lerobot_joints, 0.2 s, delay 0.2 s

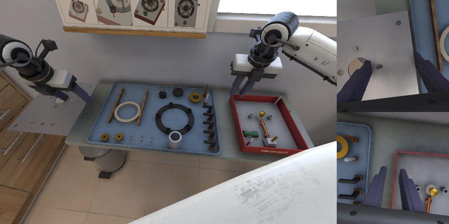R joints 38 70 -32 110 -111 97 -123, 441 -421 104, 16 -9 -98, -47 -88 0, 26. L joints 90 31 -98 73 -93 65 -163, 632 169 90, 28 -13 -95, -43 -90 0, 81. Torso joints 333. Base. Head -20 52. Camera 141 -26 515, 58 -21 -79, -34 -94 0
{"right_j1.pos": 38.4, "right_j2.pos": 70.1, "right_j3.pos": -32.2, "right_j4.pos": 110.0, "right_j5.pos": -111.4, "right_j6.pos": 96.8, "right_j7.pos": -123.0, "right_grip.pos": 20, "left_j1.pos": 90.1, "left_j2.pos": 31.5, "left_j3.pos": -98.2, "left_j4.pos": 73.3, "left_j5.pos": -92.9, "left_j6.pos": 65.1, "left_j7.pos": -162.6, "left_grip.pos": 64, "t1.pos": 333.4, "forward.pos": 0.0, "left.pos": 0.0, "turn_left.pos": 0.0, "pan.pos": -20.0, "tilt.pos": 51.9}

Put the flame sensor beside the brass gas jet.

{"right_j1.pos": 46.6, "right_j2.pos": 57.6, "right_j3.pos": -38.1, "right_j4.pos": 107.2, "right_j5.pos": -121.8, "right_j6.pos": 100.4, "right_j7.pos": -122.0, "right_grip.pos": 20, "left_j1.pos": 90.4, "left_j2.pos": 31.4, "left_j3.pos": -98.3, "left_j4.pos": 73.5, "left_j5.pos": -93.2, "left_j6.pos": 65.4, "left_j7.pos": -162.3, "left_grip.pos": 56, "t1.pos": 333.6, "forward.pos": -0.2, "left.pos": 0.0, "turn_left.pos": 0.0, "pan.pos": -20.0, "tilt.pos": 51.8}
